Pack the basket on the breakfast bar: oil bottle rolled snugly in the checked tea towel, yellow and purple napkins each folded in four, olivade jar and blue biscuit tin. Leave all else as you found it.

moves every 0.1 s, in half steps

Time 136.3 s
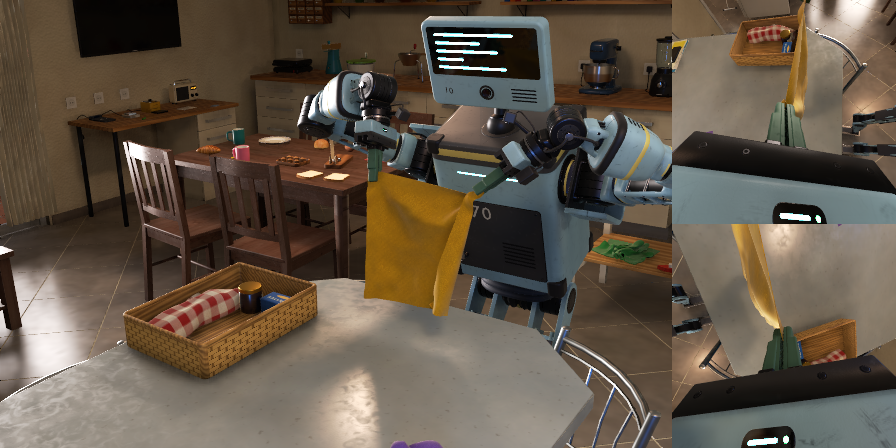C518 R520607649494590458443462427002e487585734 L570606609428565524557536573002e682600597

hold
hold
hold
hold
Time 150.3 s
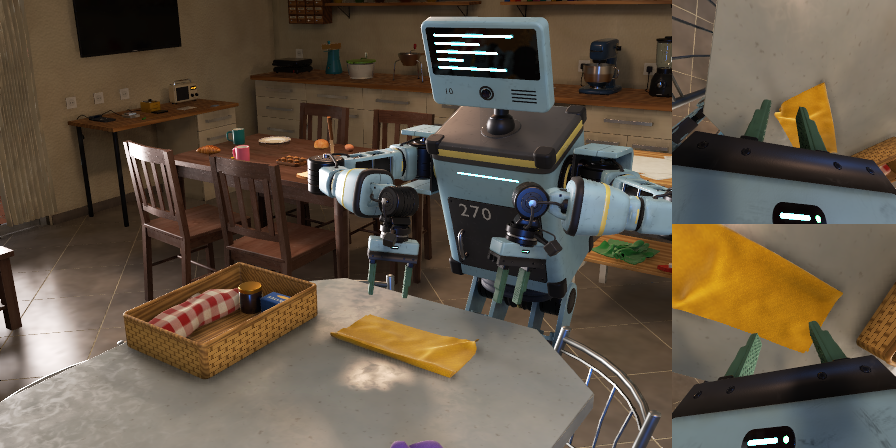C518 R526670629488598485401489507071e493618702 L585660592483598488406480472036e672616592

R530494449512566484510e554504437 L512474465493516477503
R530492449511564482500e553502443 L510472465493516477500
R531492451509560482500 L510472465493516477500
R523496466507544487500 L507482475495512483500
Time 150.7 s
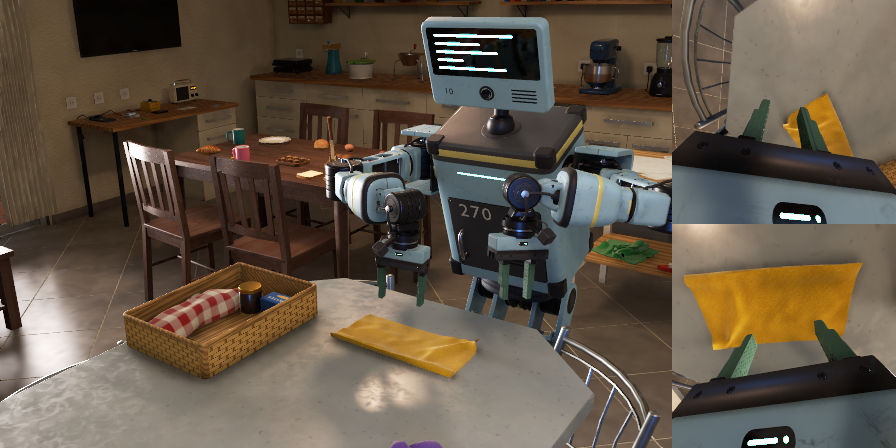C518 R533668617497600498415499552081e505619689 L588655584499599485401496485039e665611592

R513496481505524494500 L504490486497506490500
R504498492501510497500
R501500497499502498506
R500500500498500501500
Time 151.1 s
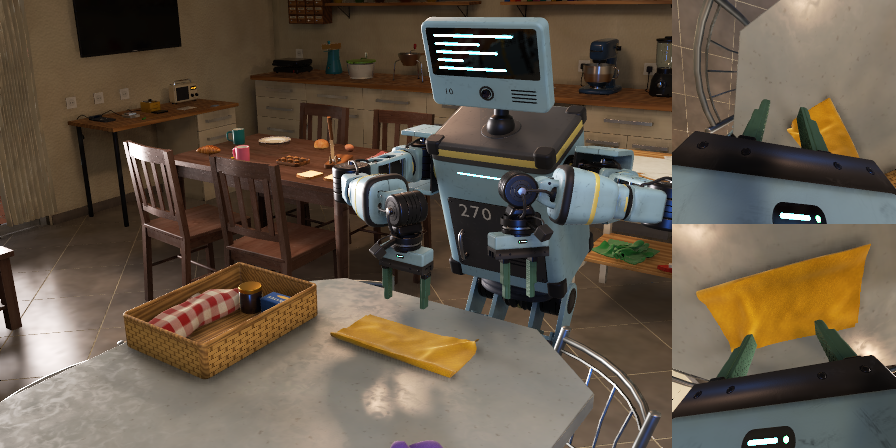C518 R535668615500600500421500562087e508619687 L588653583502599483401500488039e664610592

R500500500498500501496
R498500501500500500500
hold
hold
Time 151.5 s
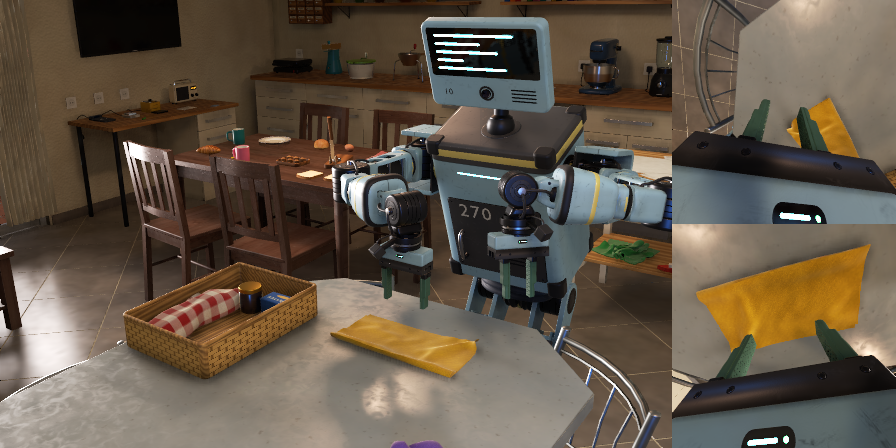C518 R534668615500600500422500562083e507619687 L588653583502599483401500488039e664610592

hold
R499544496
R496586493
R491604492 L499500498
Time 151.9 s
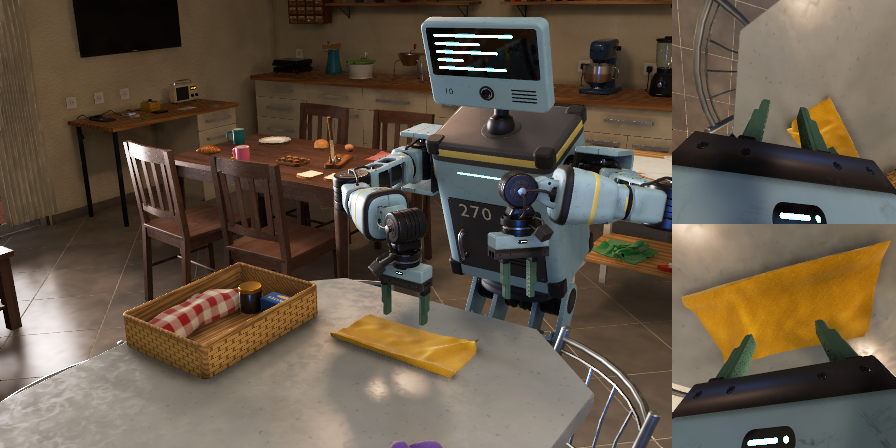C518 R534680614500600500422500562083e508624687 L588653583502599483401500488039e664610592

R491590492e508542498
R497568497e506528498
R500542500
R500522500
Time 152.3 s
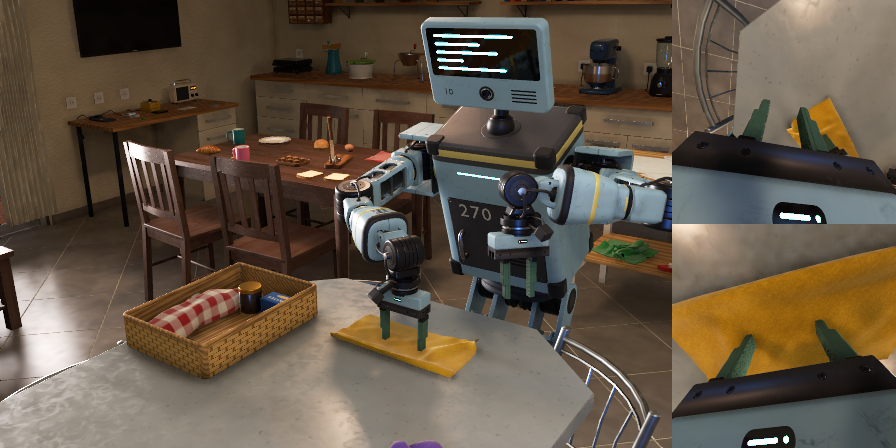C518 R533693613500600500422500562083e509631686 L588653582502599483401500488039e664610592

R500506500
R500502500
hold
hold
R500506500
R500508500
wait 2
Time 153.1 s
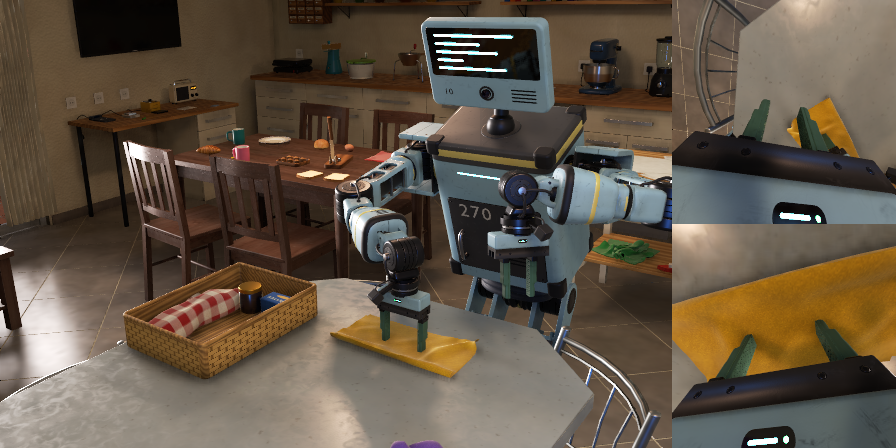C518 R533693613500600500422501562083e509632686 L588653583502599483401500488039e664610592

R501506502501500502490
R501504502501500502490
R501504502502500499490
R501504504502500499490
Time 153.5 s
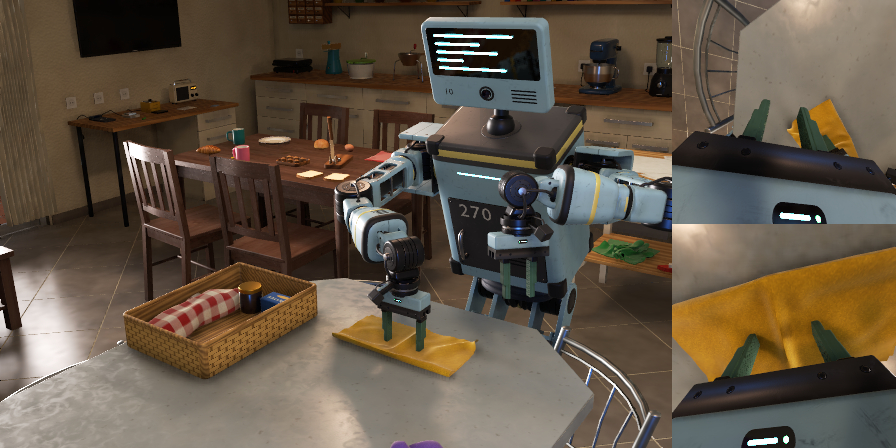C518 R533693613501600500422501562073e509632686 L588653582502599483401500488039e664610592

R501504504501500502490
R503504503501500502490
R503504503500500500490
R501504504500500500490
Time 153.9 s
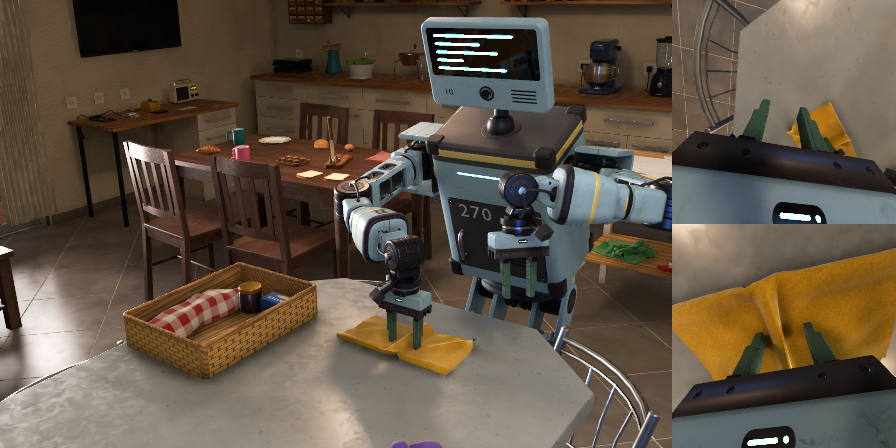C518 R534693614500600499422501562051e509632687 L588653582502599483401500488039e664610592

R501504504502500499490
R501504502503500501490
R503504501501500502490
R503504503500500500490
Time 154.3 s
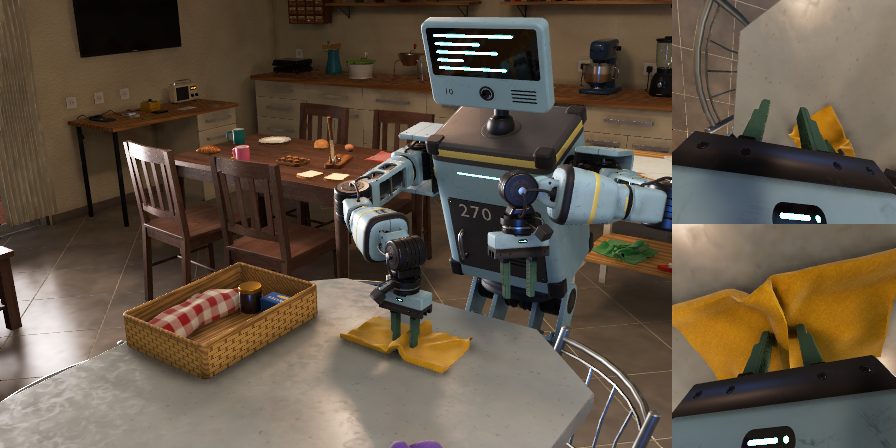C518 R534693614500600500422500562032e509632687 L588653582502599483401500488039e664610592

R501504504500500500490
R501504504500500500490
R503504501500500500490
R502504499502500499490
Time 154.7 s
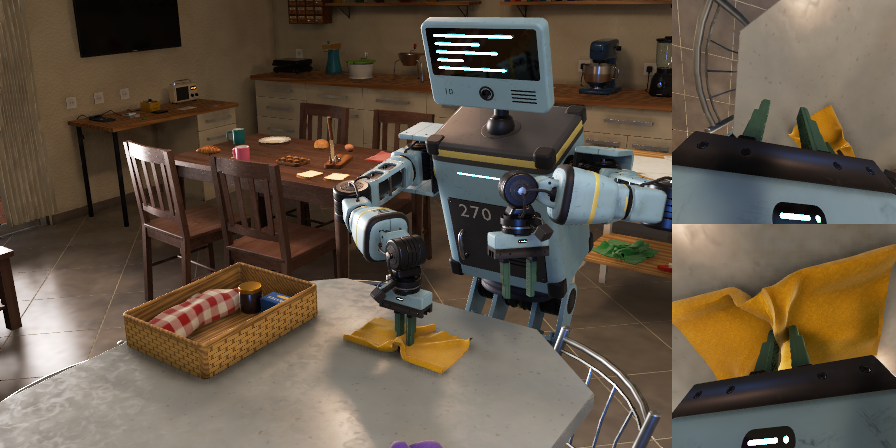C518 R534693615500600500422500562013e508632687 L588653582502599483401500488039e664610592

R500504500502500499492
R500506500500500500494
hold
hold
R500504500
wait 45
R500500500
